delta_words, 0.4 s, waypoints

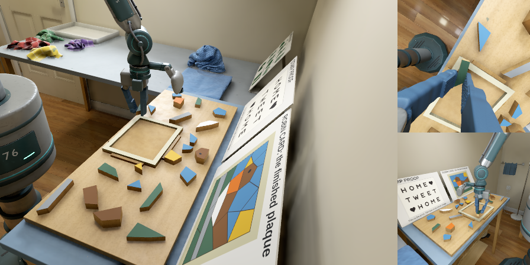R -162 479 781, 0 100 0, 100 0 -6, 15. Camera 554, 5 58 81, 100 -9 0

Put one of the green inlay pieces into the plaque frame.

R left 9 down 3 near 20 cw 12 close 4
